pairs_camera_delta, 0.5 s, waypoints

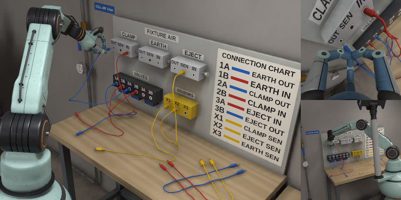R -220 -240 1676, 61 35 71, -30 93 -20, 1, tips 0 -7 131, 9 4 133, -8 3 133. Base. Camera 880, 0 -89 -46

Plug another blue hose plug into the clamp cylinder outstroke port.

position x=+3 y=-2 z=+2 rotation rx=+0.4 ry=+0.1 rz=-0.2 grip=-1 thumb thumb_x=+0 thumb_y=+2 thumb_z=-1 index index_x=-8 index_y=-3 index_z=-5 middle middle_x=+8 middle_y=-3 middle_z=-6 | base forward=+0 left=+0 turn_left=+0.0
